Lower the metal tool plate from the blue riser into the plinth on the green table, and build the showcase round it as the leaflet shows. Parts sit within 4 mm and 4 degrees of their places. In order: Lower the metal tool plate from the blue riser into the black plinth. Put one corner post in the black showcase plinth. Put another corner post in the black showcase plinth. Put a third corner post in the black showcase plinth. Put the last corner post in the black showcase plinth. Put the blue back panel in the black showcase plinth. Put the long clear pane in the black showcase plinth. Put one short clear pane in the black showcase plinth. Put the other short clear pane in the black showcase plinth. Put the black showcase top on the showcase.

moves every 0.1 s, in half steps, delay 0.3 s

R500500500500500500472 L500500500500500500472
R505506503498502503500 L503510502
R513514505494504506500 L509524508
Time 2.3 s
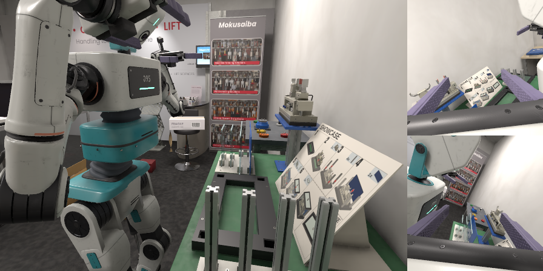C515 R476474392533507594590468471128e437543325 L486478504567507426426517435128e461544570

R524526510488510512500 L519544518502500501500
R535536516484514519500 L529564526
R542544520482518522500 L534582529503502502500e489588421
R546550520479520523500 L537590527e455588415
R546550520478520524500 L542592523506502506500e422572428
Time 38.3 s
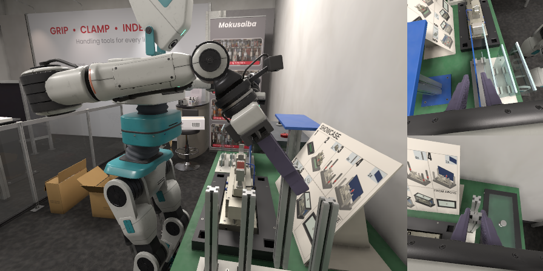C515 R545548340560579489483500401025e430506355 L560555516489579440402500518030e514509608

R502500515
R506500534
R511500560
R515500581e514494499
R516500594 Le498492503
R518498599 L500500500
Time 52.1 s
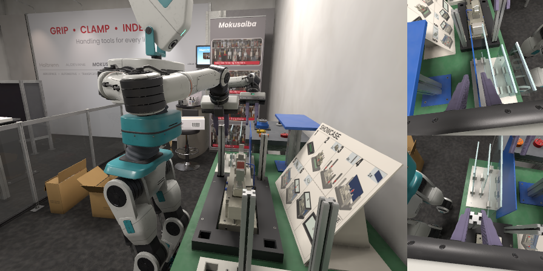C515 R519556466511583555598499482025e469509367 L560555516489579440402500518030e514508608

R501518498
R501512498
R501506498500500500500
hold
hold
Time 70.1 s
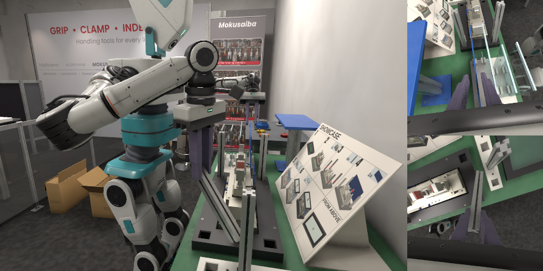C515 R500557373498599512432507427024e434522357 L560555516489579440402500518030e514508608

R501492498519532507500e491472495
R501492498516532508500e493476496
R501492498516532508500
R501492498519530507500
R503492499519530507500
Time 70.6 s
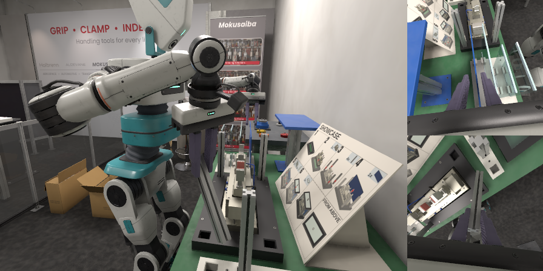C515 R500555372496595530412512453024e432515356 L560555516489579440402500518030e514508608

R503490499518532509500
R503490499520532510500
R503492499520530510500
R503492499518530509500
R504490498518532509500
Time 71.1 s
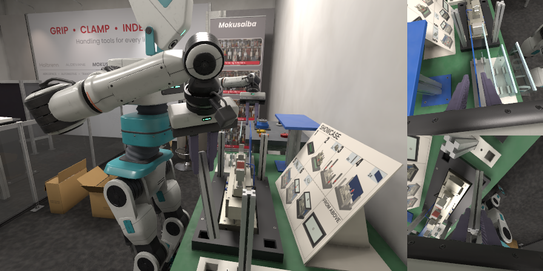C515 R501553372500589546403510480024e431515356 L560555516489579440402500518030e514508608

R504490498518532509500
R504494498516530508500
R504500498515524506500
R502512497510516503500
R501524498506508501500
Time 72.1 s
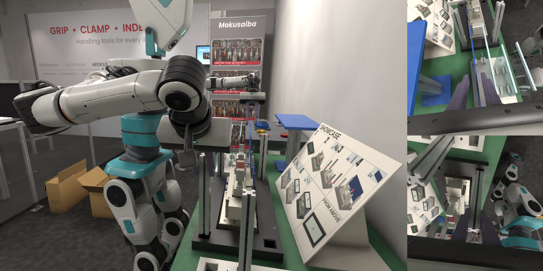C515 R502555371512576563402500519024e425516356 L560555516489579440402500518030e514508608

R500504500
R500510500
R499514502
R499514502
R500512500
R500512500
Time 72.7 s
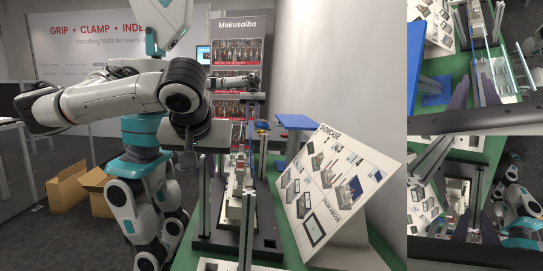C515 R502556371512577563402500519024e425516356 L560555516489579440402500518030e514508608

hold
R500502500
hold
hold
R500506500
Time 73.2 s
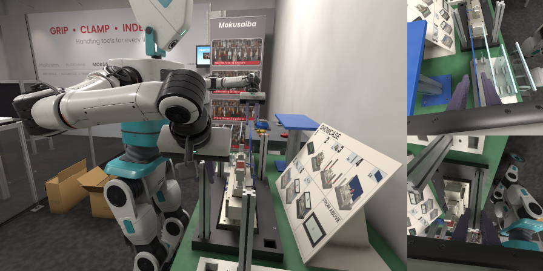C515 R502559371512576563402500519024e425516356 L560555516489579440402500518030e514508608

R500514500500500500524
R500518500
R500514500
R500508500
hold
hold
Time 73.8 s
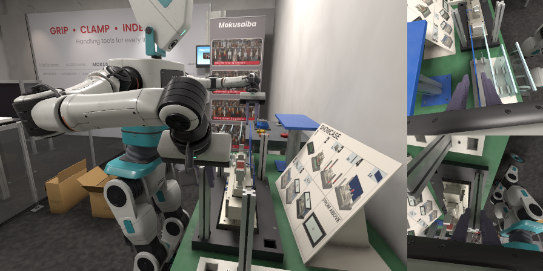C515 R502562371512576563402500519030e425517356 L560555516489579440402500518030e514508608

hold
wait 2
R499484490
R496466479499500502506
R495448465493498500500
R493442456487492499500
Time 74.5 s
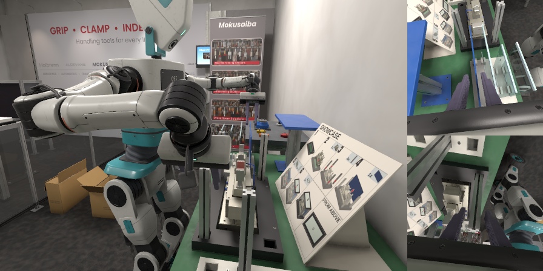C515 R502562370512576563402500518048e425517356 L560555516489579440402500518030e514508608

R495458462478488498500
R498482473470484499500
R499492478466482498500
R500494477467482497500
R500494477466482498500
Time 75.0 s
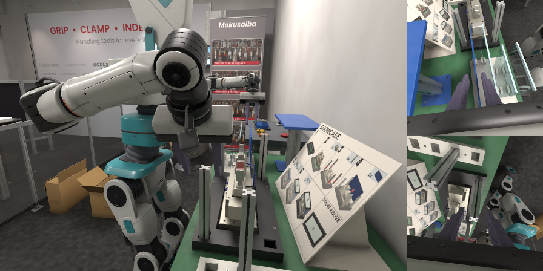C515 R501551361508585551401503510054e430514356 L560555516489579440402500518030e514508608

R500494477466480498500
R502492478466480498500
R502492478467482497500e497482498
R502492478467482497500e492478498
R501490475467482497500
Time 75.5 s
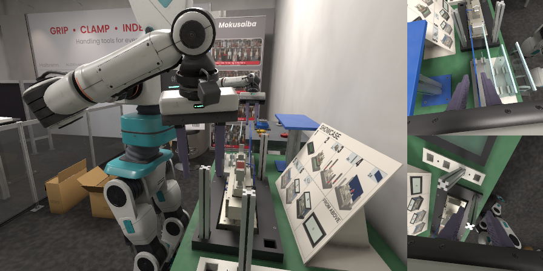C515 R501549355503597523401506490054e431512356 L560555516489579440402500518030e514508608

R503492476467480497500
R506492478469480498500
R509494482473476495500
R512496484476472490500
R513500487481470489500
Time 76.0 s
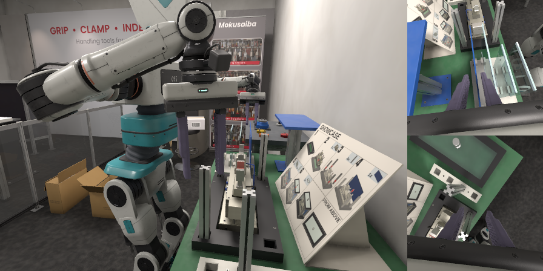C515 R502547349505600493404503471054e429508355 L560555516489579440402500518030e514508608

R517502491484468488500
R519504495487466487500
R519504495488466488500
R519504495491466488500
R520506498491466488500
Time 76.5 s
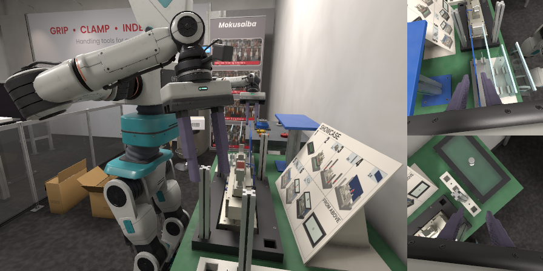C515 R506547346520596478418504444054e422508355 L560555516489579440402500518030e514508608

R520504498489466487500
R519504500489464487500
R518504497489464487500
R518506497489466487500
R519504500491466488500
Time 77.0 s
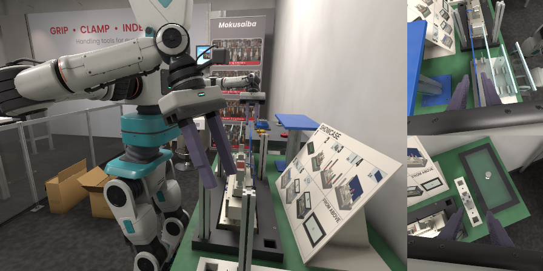C515 R512548345540589479444506418054e413506357 L560555516489579440402500518030e514508608

R519504500490466489500
R517504499488468488500
R514504499491470488500
R512502500493476491500
R507502500496486495500
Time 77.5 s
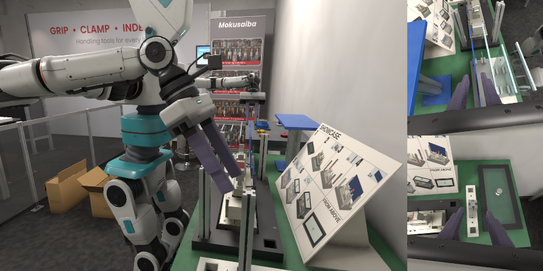C515 R516549345554583485470502405054e406503358 L560555516489579440402500518030e514508608

R504502500498494496500
hold
hold
hold
R509510501
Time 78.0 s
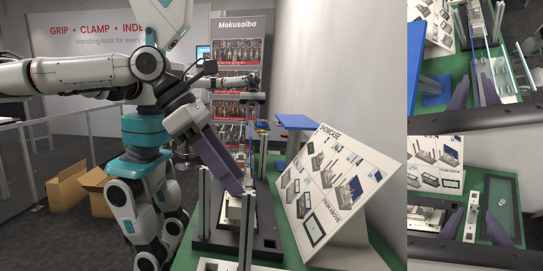C515 R518550344560579489482500402054e403502359 L560555516489579440402500518030e514508608

R517524499502498501500
R527540498
R535546495
R533542496499500502500
R523532497499500502460
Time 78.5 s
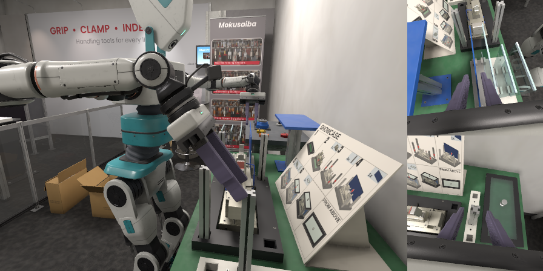C515 R523556344559580490483501401054e407504358 L560555516489579440402500518030e514508608

R515522498500500500460
R510514499500500500460
R505506499
R503502499498500499460
R500500500498500499475
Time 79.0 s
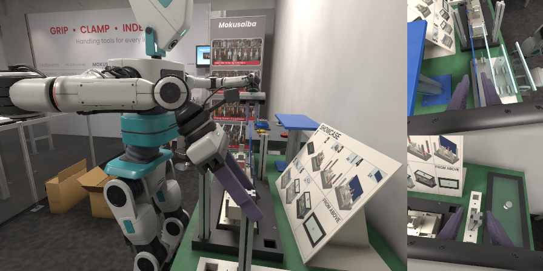C515 R528563344559580490483500401044e413508357 L560555516489579440402500518030e514508608

hold
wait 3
R500486500
R500470500
R500448500
R500438500
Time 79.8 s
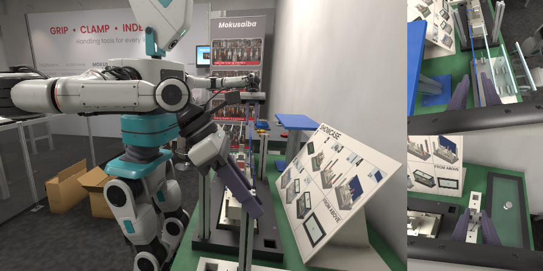C515 R528563344559580490483500401025e413508357 L560555516489579440402500518030e514508608

R500444500
R500462500
R500482500
R502494501
hold
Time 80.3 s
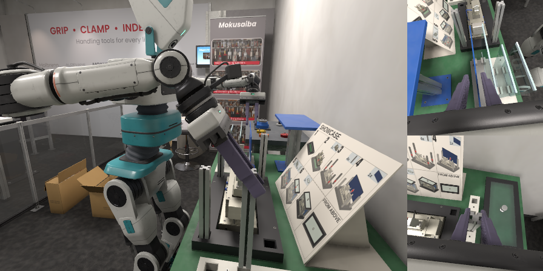C515 R528550343559580490483500401025e414507356 L560555516489579440402500518030e514508608

hold
R512500512
R527500528
R550502549
R564502564501502498500
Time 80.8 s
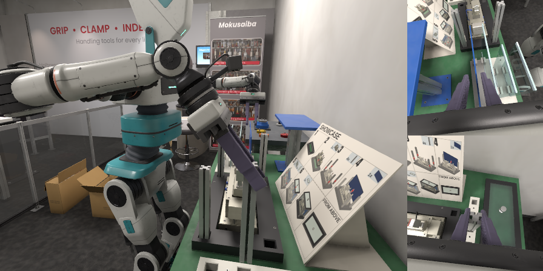C515 R529548344559580490483500401025e415508356 L560555516489579440402500518030e514508608

R570504570
R566506565
R544516543
R520524521
R506518506501500498500
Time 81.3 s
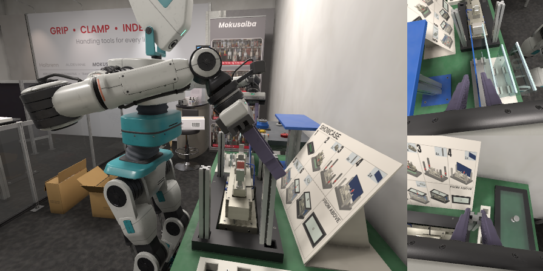C515 R546550362559580490482500402025e434514356 L560555516489579440402500518030e514508608

R501506503
hold
hold
R496502500
R494508499
R496514500
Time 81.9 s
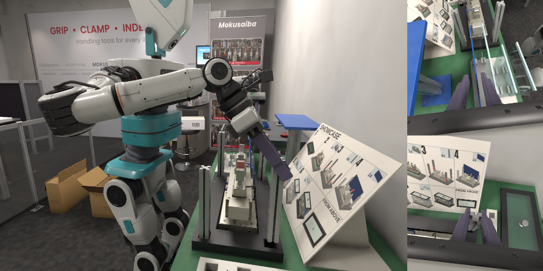C515 R548553363559580490482501402025e436516356 L560555516489579440402500518030e514508608

R497516501
R499518502
R500516500
hold
R500502500
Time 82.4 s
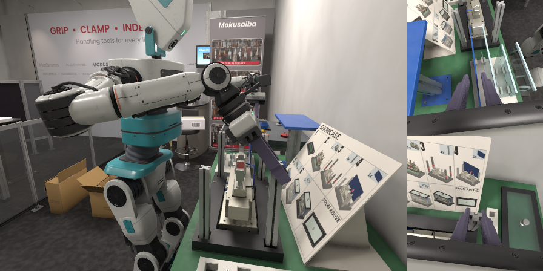C515 R547557363559580490482501402025e434517356 L560555516489579440402500518030e514508608

hold
hold
R500506500
R500514500500500500523
R500518500
R500516500
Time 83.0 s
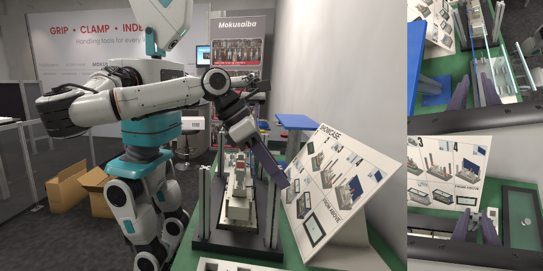C515 R547559363559580490482501402025e434517356 L560555516489579440402500518030e514508608

hold
R500504500
hold
hold
hold
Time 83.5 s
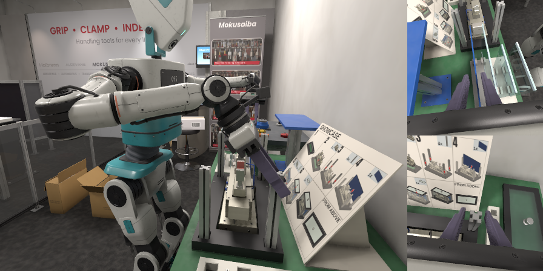C515 R547562363559580490482501402048e434518357 L560555516489579440402500518030e514508608

hold
hold
hold
R495484501 L498512492
R489468503 L495526481
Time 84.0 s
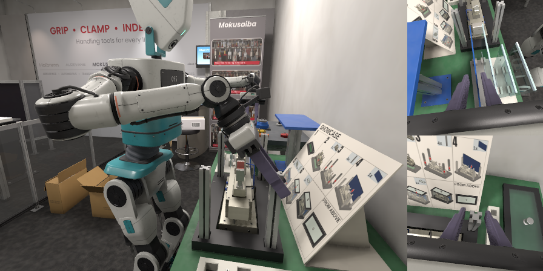C515 R547562363559580490482501402048e434518357 L560555516489579440402500518030e514508608

R482450503e489476496 L492540470
R477440503 L492550463
R480448502 L493546465
R486464503 L495534476498500499470
R495482501 L496522484
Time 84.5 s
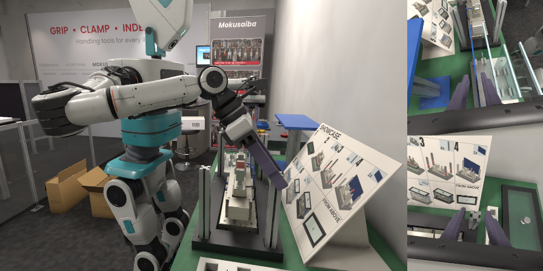C515 R544554364559580490482500402048e431514356 L559562511488579440402500518030e517511606

L497516489
L500508493
hold
hold
hold
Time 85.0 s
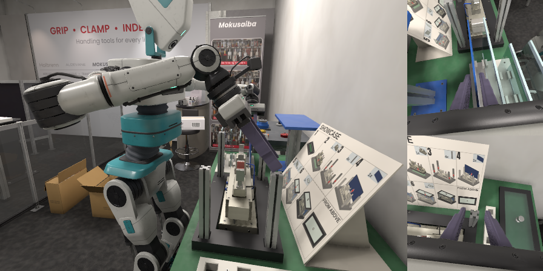C515 R542547364559580490482501402048e431513356 L558569506489579439402500518004e518513605

hold
L497486501
L498468499
L498440499
L498418499
L498404499
L501400498
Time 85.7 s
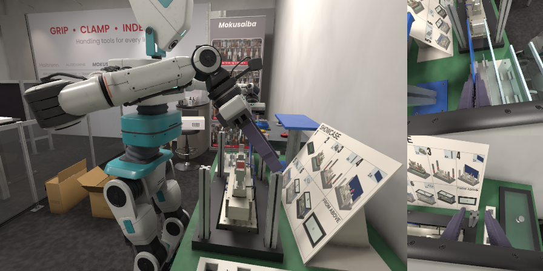C515 R542547364559580490482501402048e431513356 L558565506489579440402501518004e518511605

L500396500e512470491
L502398501e512470488
L503404499e514470485
L501418498
L500438500
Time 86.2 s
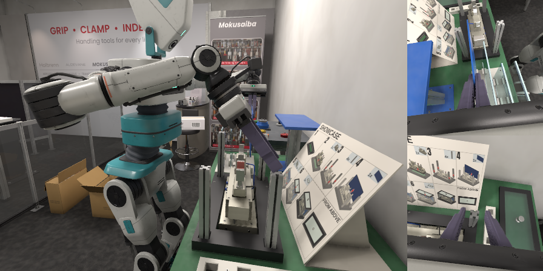C515 R542547364559580490482501402048e431513356 L558536506489579440402500519004e521504603

L500460500
L500480500
hold
hold
hold
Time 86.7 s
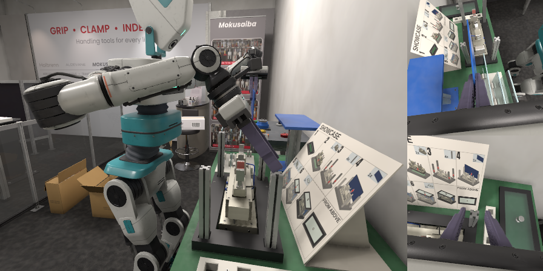C515 R542547364559580490482501402048e431513356 L558522506489579440402500519004e524500600

hold
R495498497500494500500 L499492486
R489496491500488500500 L498482468
R481494484500478500500 L494472443
R476490481501470498500 L493464426
R474488477501466498500 L492464412
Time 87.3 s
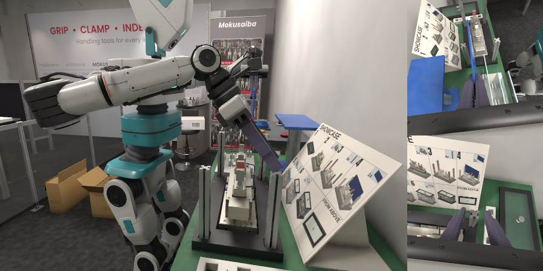C515 R541547364559580491485500401048e429512356 L558521503489579440402500519004e526499597

R472488476501464498500 L492466404
R470488475501464498500 L492472400
R470488475501462498500 L491476399e531468421
R470486475499462497500 L491484399
R468486476499462497500 L492488397
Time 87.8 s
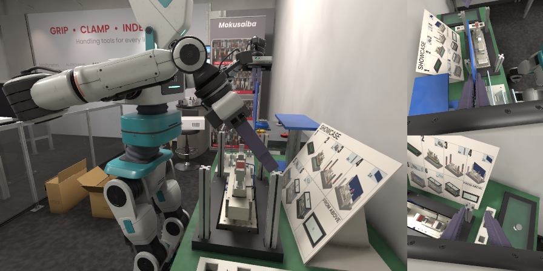C515 R534544358561579510514501401048e420509356 L556512481488579440402500519004e537494579

R468488476499462497500 L492492397
R469488477501464498500 L493496398
R469490477500466500500 L493498398
R473490479498468499500 L491498399
R479492485500476500500 L491498399
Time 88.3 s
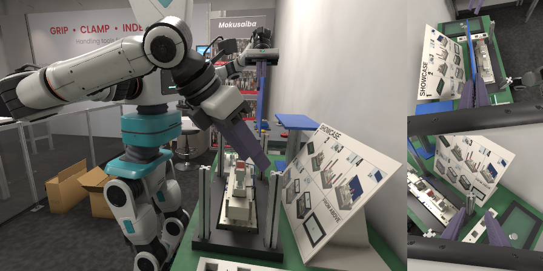C515 R525540350555577533550501414048e421509356 L554509450488579440402500519004e542488556

R487494490500484500500 L492498397
R493498496 L492498397
L493498398
L494500405
L494504417
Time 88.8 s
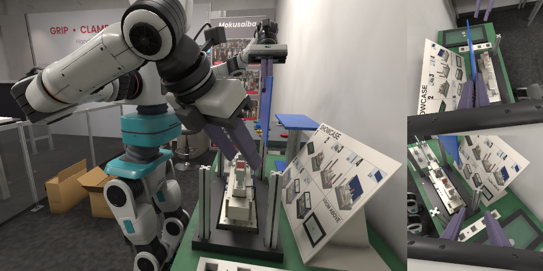C515 R521538347548576543566500425048e427510355 L551510425488579440402499519004e540484529

L497514447
L500520477
L504514498
L502504501500500500500
hold
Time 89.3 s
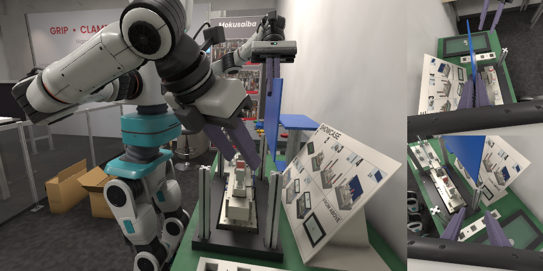C515 R520538347548577542566500425048e427510355 L550512404489579440402500519004e533484511

hold
hold
L501498503
L501502503
L502512504
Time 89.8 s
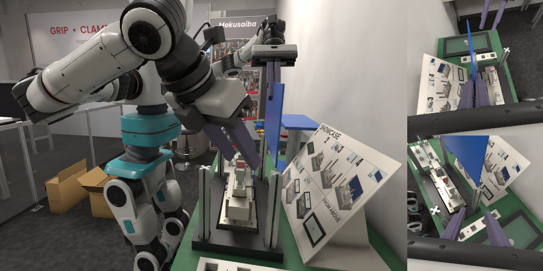C515 R520538347548577542566500425048e427510355 L550513404489579440402500518004e533484511

L503518502
L502520501
L499514502
L499506502
hold
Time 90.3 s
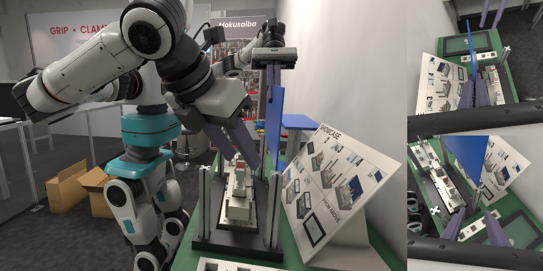C515 R520538347548577542566500425048e427510355 L551516404489579440402500518004e534487512

hold
L500514500
L500532500
L500556500
L499574502502500501500
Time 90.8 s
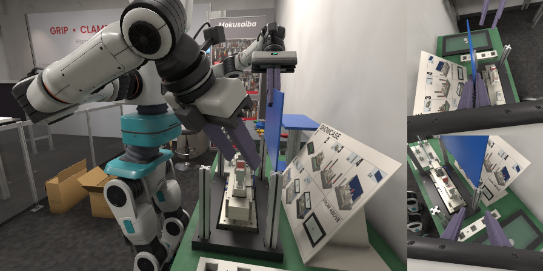C515 R520538347548577542566500425048e427510355 L550519404489579440402500519004e535488513

L499582502
L500586500
L500588500
L500586500
L499576502
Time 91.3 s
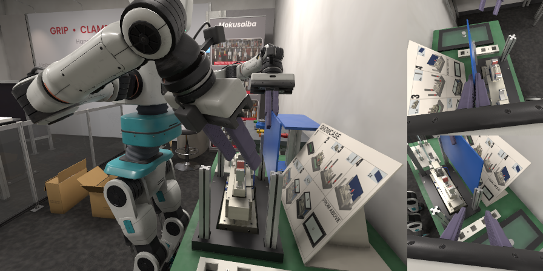C515 R520538347548577542566500425048e427510355 L550539404489579440402500518004e538498516

L499566502
L500552500
L500538500500500500526
L500524500
L499514502
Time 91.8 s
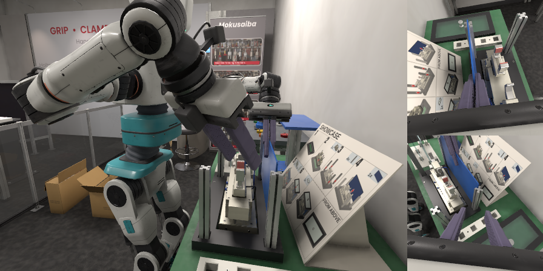C515 R520538347548577542566500425048e427510355 L550559404489579440402500518004e538509517

hold
L499504502
hold
hold
hold
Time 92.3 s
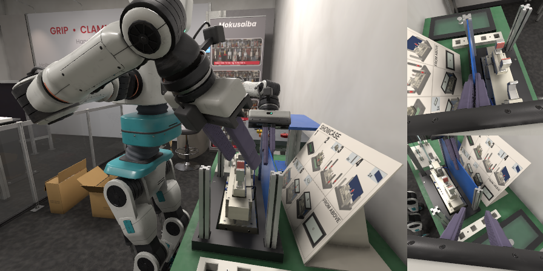C515 R520538347548577542566500425048e427510355 L550563404489579440402500518004e538511517

hold
hold
L500482504
L502462513
L505438524e512458523
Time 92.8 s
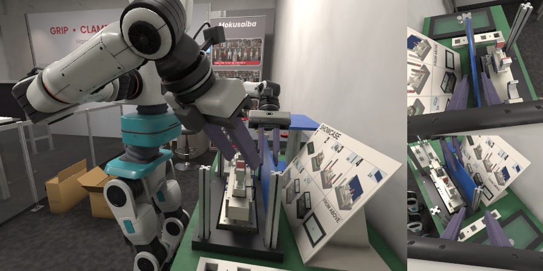C515 R520538347548577542566500425048e427510355 L550563404489579440402500518030e538511517

L506426536e513452536
L504438563503500499500e518462560
L501462589504500500500e521478582
L501480603504500500500
L498492608
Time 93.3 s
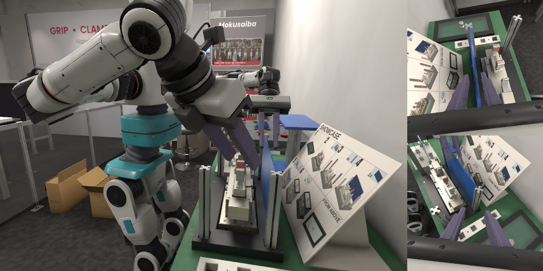C515 R520538347548577542566500425048e427511355 L551549413489580440402500518030e542502526

L497500610504500500500
L499502611504502500500
L500500609506502501500
L500502609
L498502608504500500500
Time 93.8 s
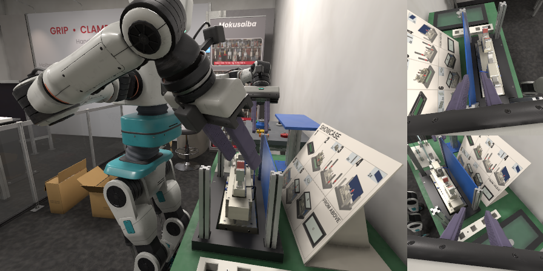C515 R520538347548577543566500425048e427511355 L551546442490581443402501518030e544501554

L497504610505500499500
L497502610507502500500
L499504611506502501500e459502588
L499508611e452502583
L497512610504500500500e446506582
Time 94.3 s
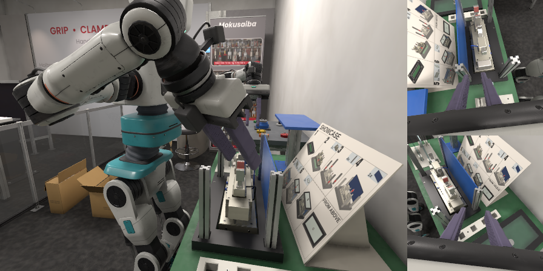C515 R520538347548577543566500425048e427511355 L550546474491584446402501518030e537502580

L496518607507500500500e444508574
L499524604e442508566
L499530599504502500500e438506561
L498528590504502500500
L498522566504500500500
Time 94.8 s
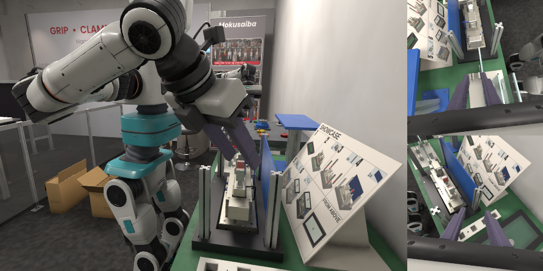C515 R520538347548577543566500425048e427510355 L550549501491586449402500518030e522504602

L498516543504500500500
L499508521
L500502507
hold
hold
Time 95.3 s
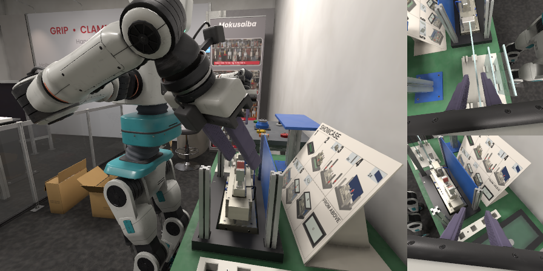C515 R520538347548577542566500425048e427510355 L549555517491587451402500518030e512504610

L498512492
L498528485
L497544475
L495554469
L493550473
L495536481498500499470
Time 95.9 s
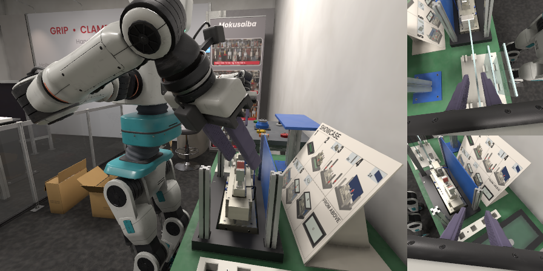C515 R520538347548577542566500425048e427510355 L549559515491587452402500518030e514506609

L497524486
L497518489
hold
hold
hold
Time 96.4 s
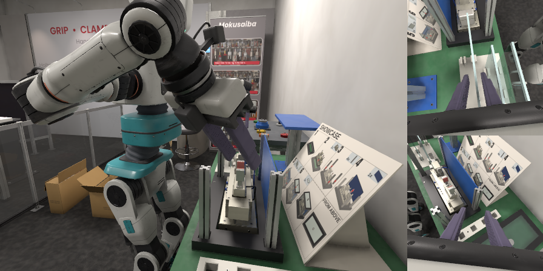C515 R520538347548577542566500425048e427510355 L547569509491587451402500518026e516508607

hold
hold
L500486500
L500466500
L500440500
L500420500
